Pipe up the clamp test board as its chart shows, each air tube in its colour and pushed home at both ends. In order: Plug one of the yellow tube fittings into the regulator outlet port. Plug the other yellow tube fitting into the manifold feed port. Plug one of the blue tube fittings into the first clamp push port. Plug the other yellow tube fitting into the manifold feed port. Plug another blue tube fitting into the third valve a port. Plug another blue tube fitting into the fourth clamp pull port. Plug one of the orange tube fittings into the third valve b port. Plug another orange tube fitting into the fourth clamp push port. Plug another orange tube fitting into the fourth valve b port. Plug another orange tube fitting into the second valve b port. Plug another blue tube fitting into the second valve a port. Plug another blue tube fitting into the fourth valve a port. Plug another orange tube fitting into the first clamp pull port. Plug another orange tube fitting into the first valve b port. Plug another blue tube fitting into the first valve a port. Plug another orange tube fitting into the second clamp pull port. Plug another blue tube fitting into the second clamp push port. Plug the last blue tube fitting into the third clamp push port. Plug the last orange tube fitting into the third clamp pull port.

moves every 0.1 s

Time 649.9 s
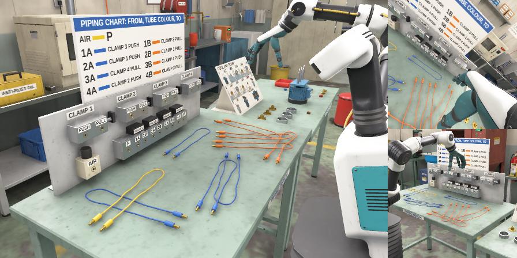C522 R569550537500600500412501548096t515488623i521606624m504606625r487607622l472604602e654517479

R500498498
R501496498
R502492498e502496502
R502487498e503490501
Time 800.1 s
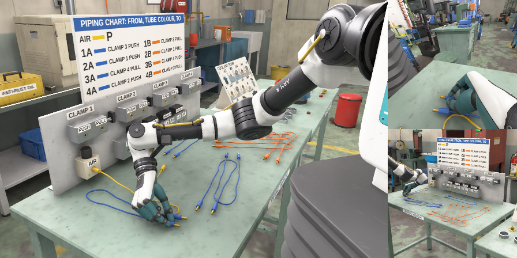C522 R485629406560575471457500410000t515536625i516555626m507545563r490543556l478542551e540570436

hold
hold
hold
R501499499502500502500t502516494i503485494
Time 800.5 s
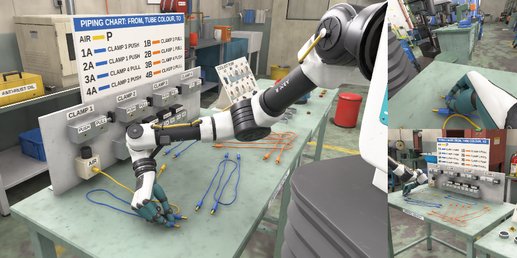C522 R485629406561574471458499409000t516536625i516555626m507545563r490543556l478542551e539570435

R502500499502500504500t502513495i502488495
R502500500502501503500t501511496i501490496
R501501500t501509497i500491497
Rt500508498i500492497
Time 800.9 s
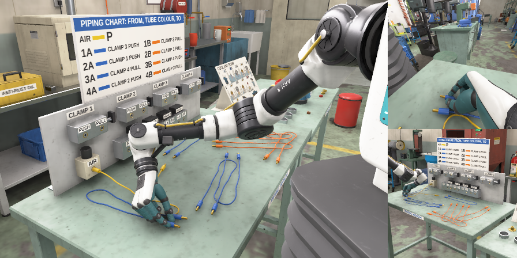C522 R485629406558577472457500410000t516536625i516556626m507545563r490543556l478542551e541569437

R501502500t501507498m500499501r500500501l500500501
R501503500i501493498m500499502r500499501
R501503500t500507498r500499502l501499502
R501503500t500506498i501494498m500500502
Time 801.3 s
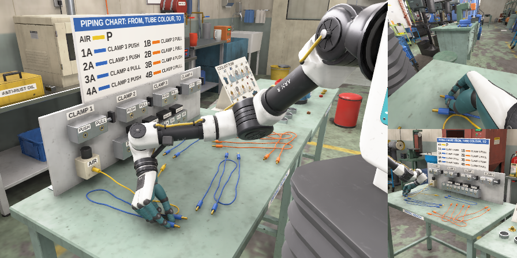C522 R485629406558577472457500410000t517536625i517557626m507544565r490542558l478541552e541570437

R501503499t499506499m500500502r500499502l501499502
hold
Rt499506499m500499502
Rr500500501
hold
Rt498505498l500500501
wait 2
Rt498510497i501489497
Rt499516495i502484494m500501499r500500499l500500499
Rt499519494i503481493m500501498r500501498l500501498
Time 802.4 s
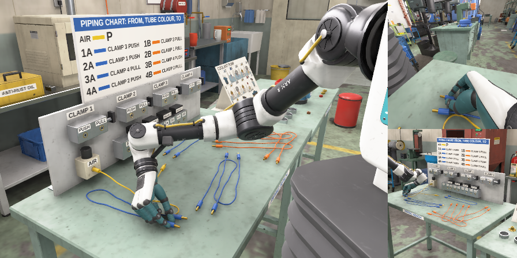C522 R485629406558576472457500410000t517535625i516556626m507544567r490542560l478540555e541570436

Rm500500497r500501497
Rm500500497l500501498
Ri503482492r499501498
hold
hold
